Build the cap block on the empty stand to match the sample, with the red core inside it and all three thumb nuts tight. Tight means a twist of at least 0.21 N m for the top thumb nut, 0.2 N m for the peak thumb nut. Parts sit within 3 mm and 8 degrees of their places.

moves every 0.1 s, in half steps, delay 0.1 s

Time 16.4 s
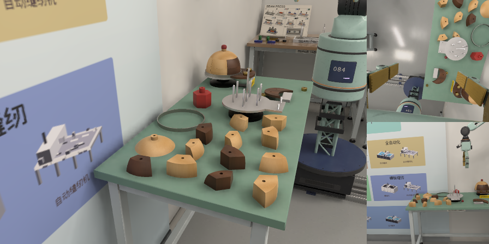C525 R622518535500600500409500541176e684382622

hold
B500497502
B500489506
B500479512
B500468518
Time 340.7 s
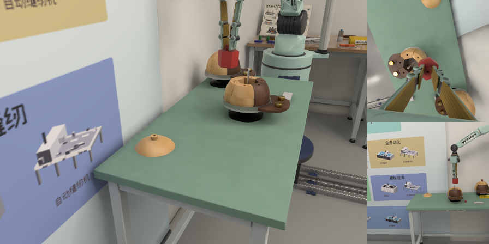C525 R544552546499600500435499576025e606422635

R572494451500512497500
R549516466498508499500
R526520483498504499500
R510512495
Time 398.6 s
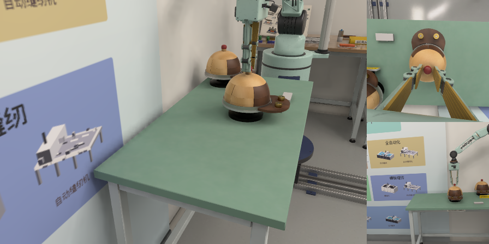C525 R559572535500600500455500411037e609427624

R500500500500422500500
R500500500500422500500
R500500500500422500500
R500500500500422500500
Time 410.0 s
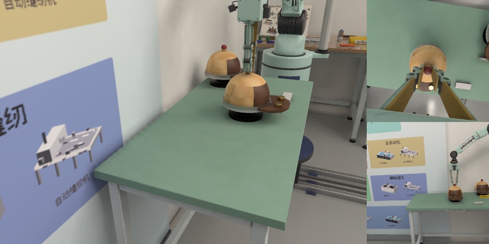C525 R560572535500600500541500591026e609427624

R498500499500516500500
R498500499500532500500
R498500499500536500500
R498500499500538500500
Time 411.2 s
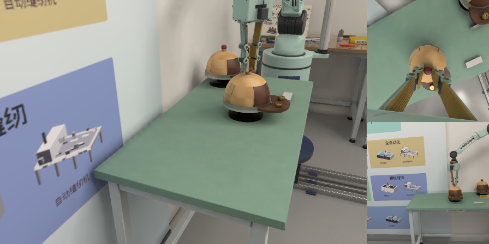C525 R560572535500600500585499553026e609427624

hold
hold
hold
R500500500500532500500
R500500500500566500500
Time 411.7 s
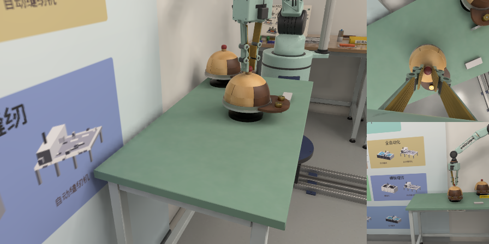C525 R560572535501600500585500553027e608427624

R500500500500580500500
R500500500500580500500
R500500500500580500500
R500500500500560500500
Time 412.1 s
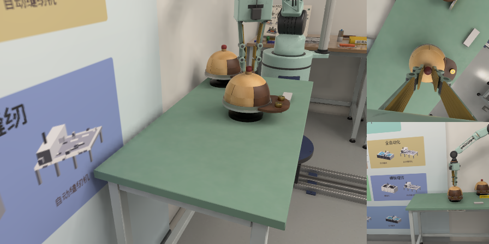C525 R560572535500600500600500496027e609427624

R500500500500526500500
R498500499500508500500
hold
R497500500500502500512
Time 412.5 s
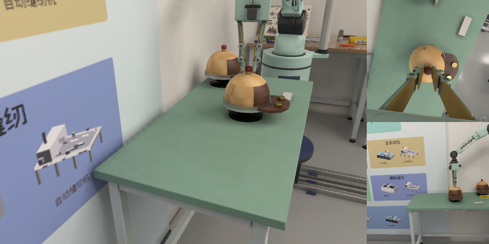C525 R560572535500600500597500477026e609427624

hold
hold
hold
hold
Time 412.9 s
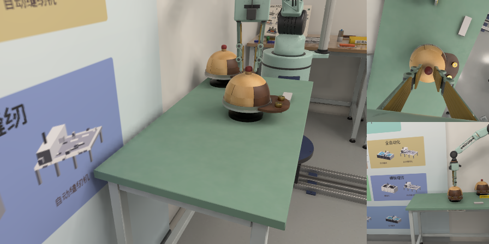C525 R559572535500600500597500476039e608427624

hold
R503484500500498500500
R505468497500494500500
R514460491500478500500
R520464480500462500500
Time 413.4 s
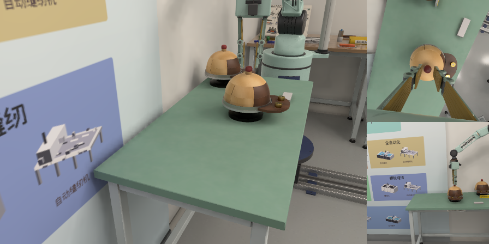C525 R560568535500600499598500481039e609426626

R528476474502448501500
R533490471502440501500
R536512471500438500500
R535528472500438500500
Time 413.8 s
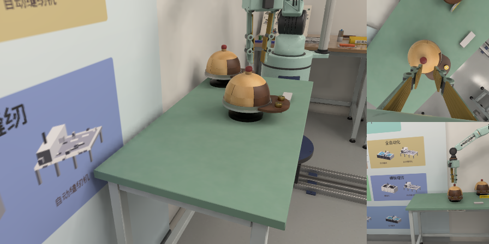C525 R567564529499600500598501522039e613425624

R532544472500440500500
R533552471498442499500
R532554472498444499500
R532556472498444499500
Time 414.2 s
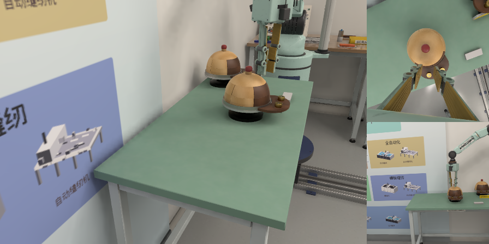C525 R574574523500600500577500563039e615429618

R532556472498442499500
R531558474498442499500
R530556475497446500500
R527556478497452500500
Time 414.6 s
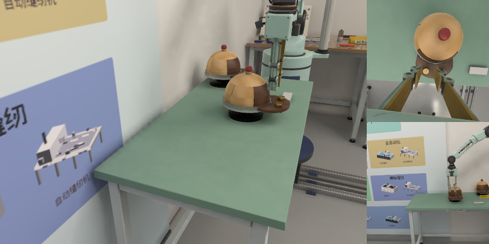C525 R581586517500600501542499591039e617435609

R519546485497468500500
R511534491498482499500
R505524497
R501522498
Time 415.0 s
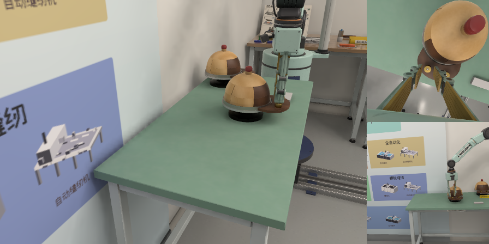C525 R585595514500600500521500598038e617440603

R500520500499500502500
R500518500
R502514501
R500512500
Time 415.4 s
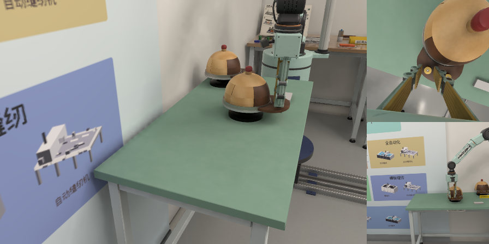C525 R585600514499600500521500598039e617442601

R500506500
R498504499500500500461
hold
hold
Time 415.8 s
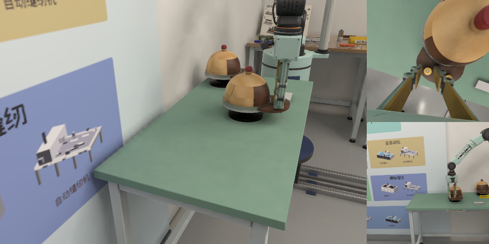C525 R585601514499600500521500598033e617443601

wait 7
R500498500
hold
hold
R500496500498534499500
R500496500498568499500
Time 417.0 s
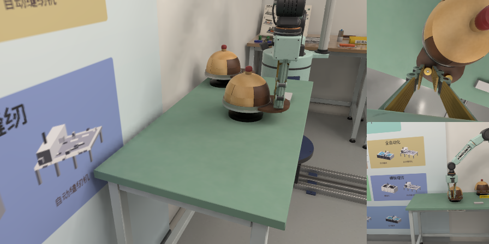C525 R585601514499600500521500598025e617443600

R500498500500580500500
R501498498500580500500
R501498498500582500500
R500498500499560502500
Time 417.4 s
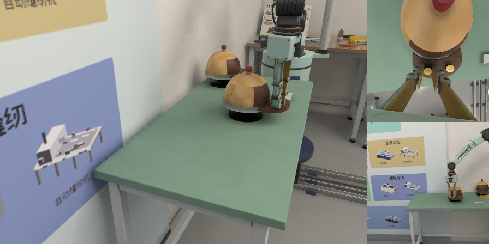C525 R585601514500600500570500572026e616443601

R498500499500526500500
hold
hold
R500500500
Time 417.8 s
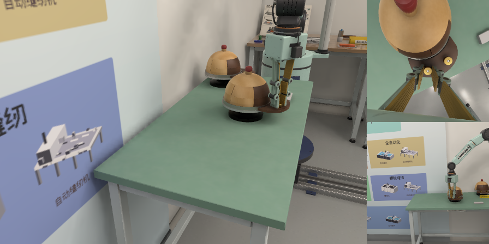C525 R585601514500600500586500550026e617443601

hold
hold
hold
R500500500500500500513
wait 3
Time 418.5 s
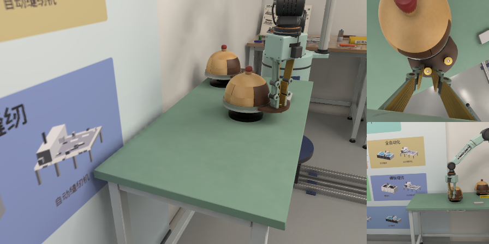C525 R585601514500600500586500550032e616443601

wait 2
R500498500
R500484500
R499464502500500500540
R502436513500500500540
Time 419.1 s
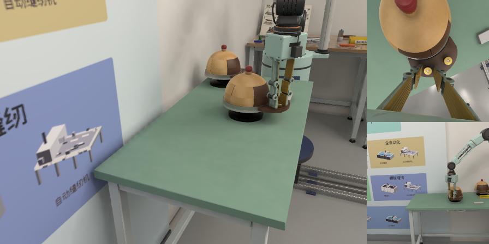C525 R585600514500600500586500550039e617442601

R509416526500500500540
R518412550500500500536
R523426568
R528450583
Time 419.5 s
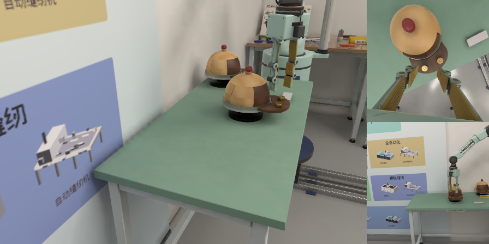C525 R587583520500600499586501550072e621432612

R531470589
R526490571
R516500546
R506504521
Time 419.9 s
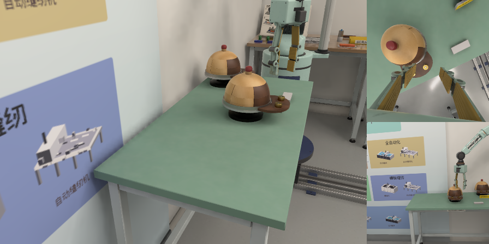C525 R593575537499600498586502550080e626420628

R502504507
hold
hold
R500500500
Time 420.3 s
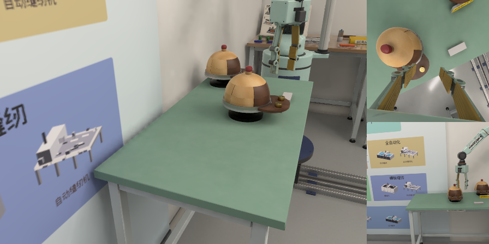C525 R594576540500600499586501550080e626420629

hold
hold
R500502500
hold
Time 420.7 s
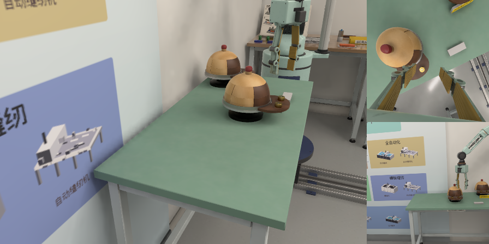C525 R594576540500600500586500550080e626420628

hold
hold
hold
hold
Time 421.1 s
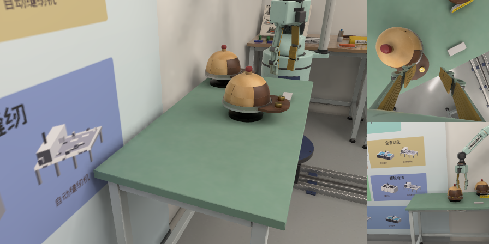C525 R594576540500600500586500550080e626420628

hold
hold
hold
hold
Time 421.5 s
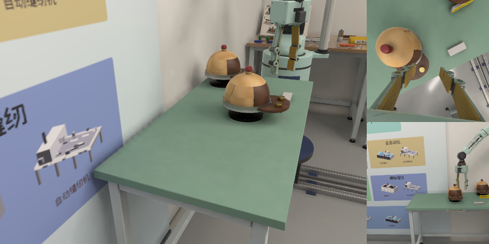C525 R594576540500600500586500550080e626420628

done
